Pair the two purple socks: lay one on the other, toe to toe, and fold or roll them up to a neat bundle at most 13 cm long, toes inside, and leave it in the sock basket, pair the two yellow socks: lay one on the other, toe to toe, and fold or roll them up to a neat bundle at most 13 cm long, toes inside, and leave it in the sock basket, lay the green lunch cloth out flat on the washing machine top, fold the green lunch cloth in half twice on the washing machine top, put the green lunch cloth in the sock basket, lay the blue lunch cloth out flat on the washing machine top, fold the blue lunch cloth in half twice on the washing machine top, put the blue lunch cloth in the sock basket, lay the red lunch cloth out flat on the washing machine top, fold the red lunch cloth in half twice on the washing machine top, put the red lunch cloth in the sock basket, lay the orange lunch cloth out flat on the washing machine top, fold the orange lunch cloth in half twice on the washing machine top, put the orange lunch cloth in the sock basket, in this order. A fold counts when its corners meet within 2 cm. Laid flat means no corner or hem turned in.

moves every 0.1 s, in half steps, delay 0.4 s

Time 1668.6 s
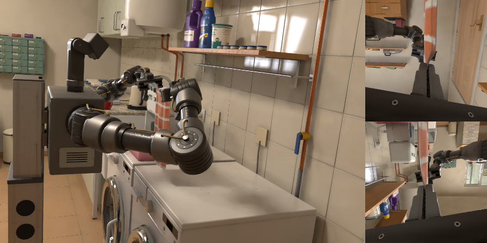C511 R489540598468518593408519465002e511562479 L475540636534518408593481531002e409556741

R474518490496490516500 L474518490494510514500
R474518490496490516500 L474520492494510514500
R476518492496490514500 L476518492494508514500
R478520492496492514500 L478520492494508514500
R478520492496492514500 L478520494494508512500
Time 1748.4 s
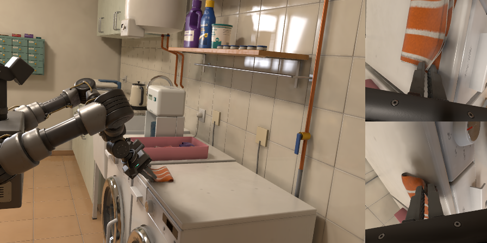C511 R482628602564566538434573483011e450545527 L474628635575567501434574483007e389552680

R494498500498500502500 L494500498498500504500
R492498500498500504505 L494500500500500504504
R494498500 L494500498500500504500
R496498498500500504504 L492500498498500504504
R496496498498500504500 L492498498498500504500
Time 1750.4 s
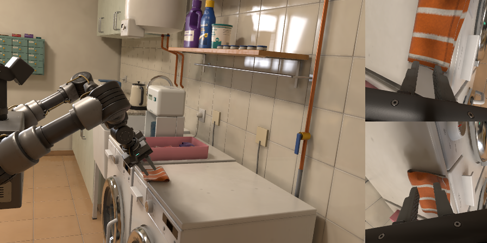C511 R479618601552578535422560480026e447538522 L471618634561579497422560480026e386543677

R504482502498500506500 L504482500498500506500
R504488500 L504488500
hold
hold
hold
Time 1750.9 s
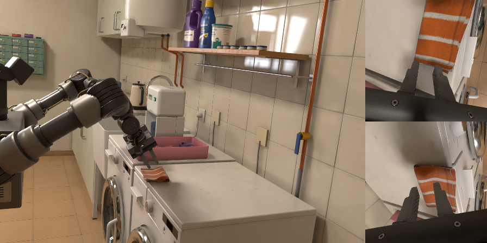C511 R480612602546583533418553479023e446536520 L472612634555583496418554479026e386540674

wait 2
R500502500500500504500 L500502498498500502497
R500504500500498508497 L500502496496500506495
R500508500502496514500 L500504492494500510500
R500512498502494520496 L502508488492498512500
R500516498502494524500e516518482 L502510484490498516500
R502518498502492528500e516520486 L502512484486498518500
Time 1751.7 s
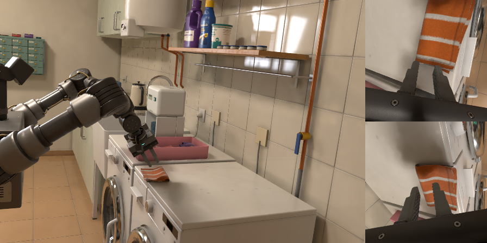C511 R481611602544584533417552479023e446537520 L473611634554584495417552479026e386540673

R502520498504490530500 L502512482484498520500
R500520498504490532497 L502514480484498522496
R500522498502490532500 L502514476484498522500
R502520496502492530500 L502514476484498522494
R500520498502492528500 L502514478484498522500
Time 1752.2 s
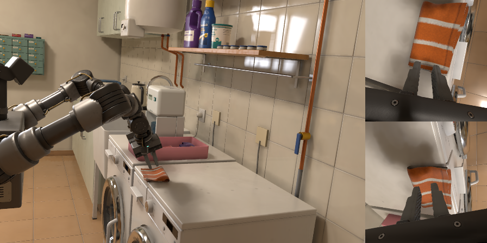C511 R481614602528589536411538476018e450540517 L473613631545589489412541474021e389542671

R500520498502494524496 L502514480486498520500
R500518498502496518500 L502514480488498518500
R500516498502498510500 L502514482490500514497
R498514500500498504500 L502512484492500510500
R496514502 L502512486496500506500
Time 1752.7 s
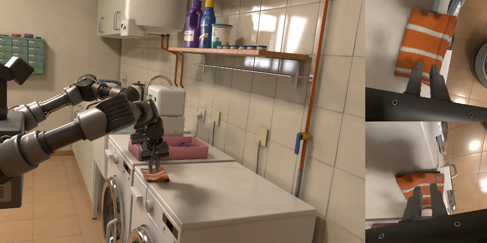C511 R481620601498592539406511468011e455550516 L474617625526594476407517468015e397547664

R496514506 L502512490
R498514506 L502512492
R498512506 L502512492
R496512504 L502512492
R496510506 L502512492
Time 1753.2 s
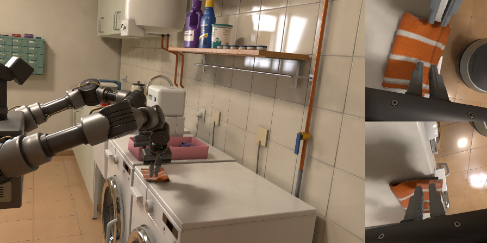C511 R481624601491591540406505467011e456553517 L474621621516594470406506467012e401551660

R498510506 L502512492
R498508506 L502512492
R496510506 L502512494
R496508506 L502510496
R498506506 L500510496
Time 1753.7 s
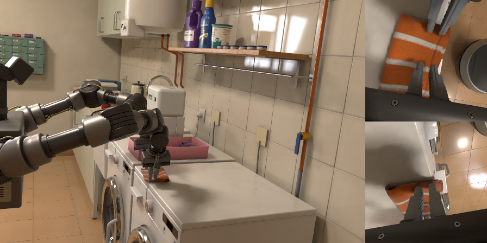C511 R480627602491591540406505467011e457554518 L475623619516594470406506467012e402552659

R498504504 L500510498
R498504504 L500510498
L500508500
L500508500
L500508500
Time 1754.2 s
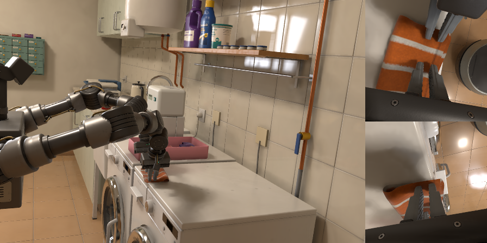C511 R479629604491591540406505467011e457556519 L475626618516594470406506467012e403554659

L500508500
L500506502
L500504502
L498502504
L498502504
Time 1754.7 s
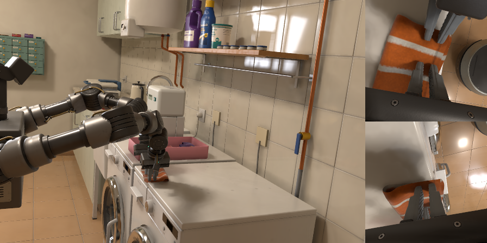C511 R479629604491591540406505467011e457556520 L475629617516594470406506467012e403556659

hold
L500502502500500502500
hold
hold
L498502506502500500500
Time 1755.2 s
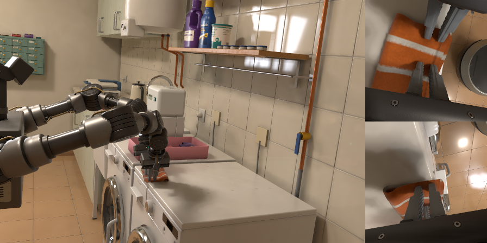C511 R479629604491591540406505467011e457556520 L475629618516594470406506467012e403556660

L496502512504500502500
L496502518506500502500
L496502518508498502500
L494504520508498502500
L492504520508500504500
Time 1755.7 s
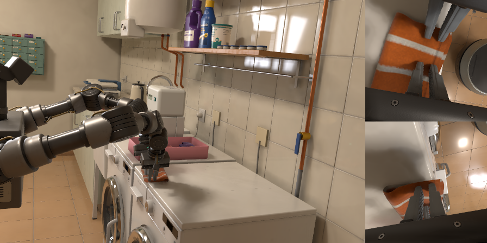C511 R479629604491591540406505467011e457556520 L475629619516594470406505467012e403556659

L494502522508500504500
L494502520510500504500
L494502518510500502500
L494502516508500502500
L496502514508500502500
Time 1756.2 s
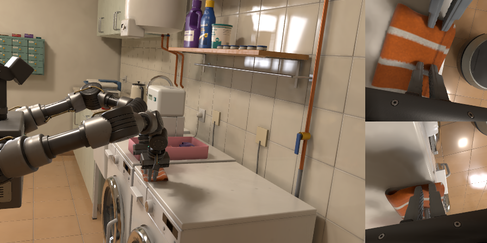C511 R479630604491591540406505467011e457556520 L473629623514596476406505467012e403554658

L496502516508500504500
L494504516510500504500
L494502516510498504500
L494502516510500502500
R500500500 L496504516510500502500
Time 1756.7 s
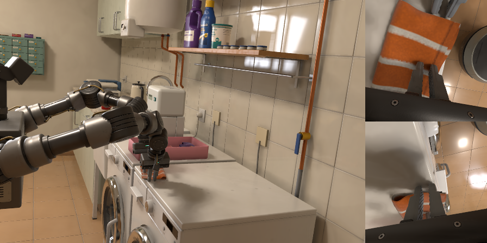C511 R479630604491591540406505467011e457556520 L472630627512598482406505467012e403552657

L496504514510500504500
L496502510508500504500
L498502508506500502500
hold
L500502504
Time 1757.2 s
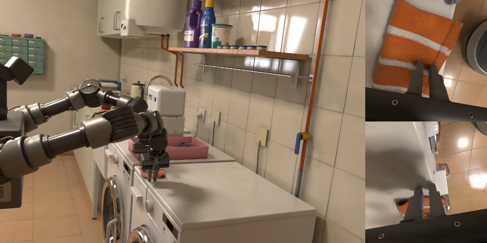C511 R479630604491591540406505467011e457556520 L471630632509599491406506467012e403550653

hold
L500500502
L500496500
L500490502
L500484500
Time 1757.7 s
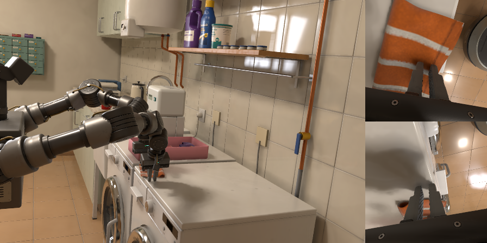C511 R479630604491591540406505467011e457556520 L470630633507600495406505467012e403550651

L498480500
L498480500
L500478502
L504476502498500500500
L506472502496500498500
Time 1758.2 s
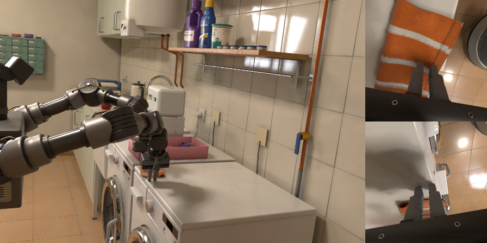C511 R479630604491591540406505467011e457556520 L470627633508600495406505467012e403548651

L508470502494500498500
L508470502494500498500
L508472502494500498500
L508480502494500498500
L506486502
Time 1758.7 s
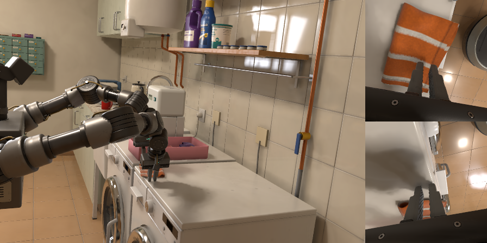C511 R479630604491591540406505467011e457556520 L471622634508599493406506467012e402546650

L502492502
hold
hold
hold
R500496500
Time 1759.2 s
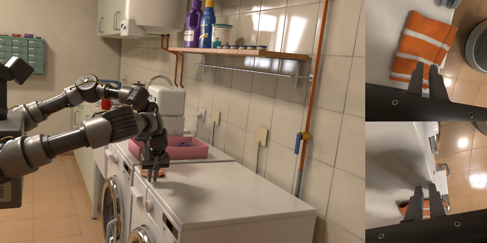C511 R479630604491591540406505467011e457556520 L473616634509599489406505467012e401545649

R500492502 L498502500498502498500
R498484504498502500500 L498502498496502498500
R498480506496504500500 L498502500494504498500
R498480506496504500500 L496502500492504496500
R498482506496504500500 L496502500492504496500
R494486510496504500500 L496502500492504496500
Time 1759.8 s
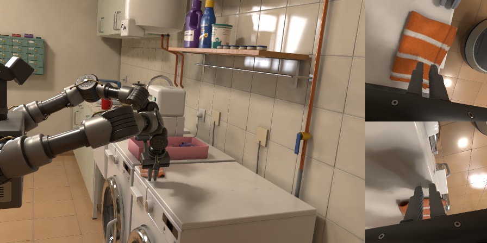C511 R479628604491592539406505467011e457555520 L473616634510599488406506467012e400545651

R492488516496504500500 L496504496490506496500
R492490520494506500500 L494506498490506494500
R490490526494506500500 L494506498490506494500
R488492528494506500500 L496504500490506496500
R488492528496504500500e482488538 L496502500492506496500
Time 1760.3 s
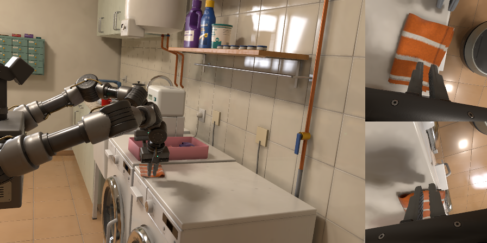C511 R478625606492593537405504470011e455553523 L472617634512597481405506470012e399545656

R488494526496504500500 L496504498492506496500
R490494524496504500500 L496506498494504496500
R490496522 L498506498494502498500
R494498516498502500500 L500506500
R498502508 L500506500
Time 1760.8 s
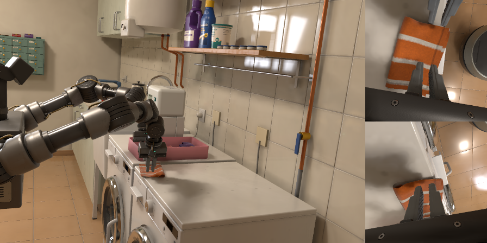C511 R476622613494594532403502475011e451550534 L471618634515595472403508475012e396548666

R500506502 L500508498
R498512502 L500510498
R498516502 L500510500
R498520502 L500512500
R500520502 L500512500
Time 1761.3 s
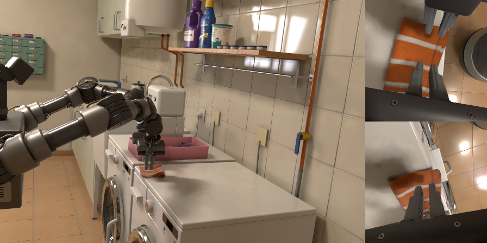C511 R474622617494595531403502476011e449550538 L470620633516594469403509476012e396549668

R500518502 L500512498
R500516500 L500512498
R498514500 L498510498
R500510500 L500508498
R500508500 L500506500
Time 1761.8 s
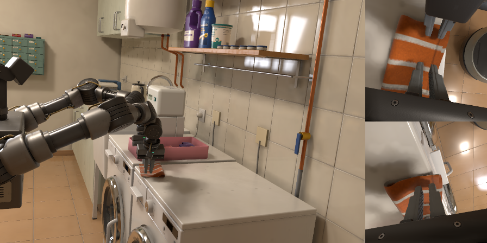C511 R474626617494595531403502476011e450552538 L471623633516594470403509476012e396551669

R500506500 L500504500
R498506500
hold
R500504500
hold
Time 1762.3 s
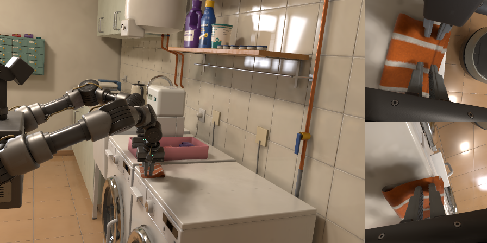C511 R474630618494595531403502476011e451554538 L470625633516594470403508476012e396552669

hold
L500502500
L500506500
L500512500
L500514500
L498514500
L498512502
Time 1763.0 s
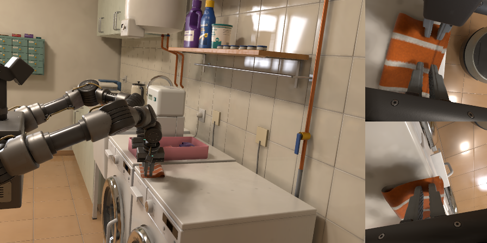C511 R474630618494595531403502476011e451555538 L470625633516594470403509476012e397552669

L500510502
L500508502502500500500
L500506502
L498504504504500500500
L498504506504500502500
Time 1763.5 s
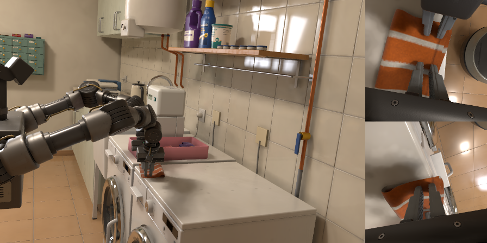C511 R474630618494595531403502476011e451555538 L470629633516594469403509476012e397554670

L498502506504500502500
L498502508504500502500
L498504512506500502500
L498504514508500502500
L498502514508500504500
